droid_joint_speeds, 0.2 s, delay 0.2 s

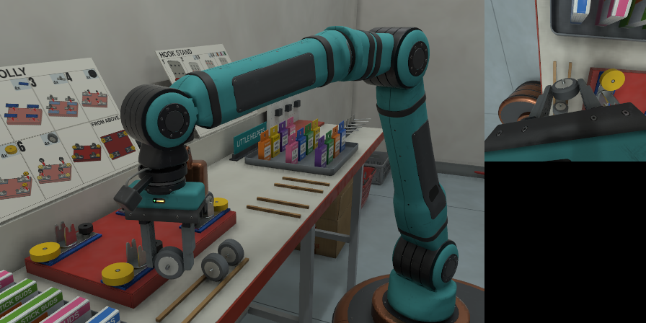R joints -63 18 82 0 80 138, 406 693 100, -1 0 -100, 97 26 -1, 48. Base. Camera 38 1196 447, 41 -86 -30, -90 -43 -2

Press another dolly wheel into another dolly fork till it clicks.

[0.01, 0.00, -0.05, 0.00, 0.06, -0.19, 0.67, 0.000, 0.000, 0.00]
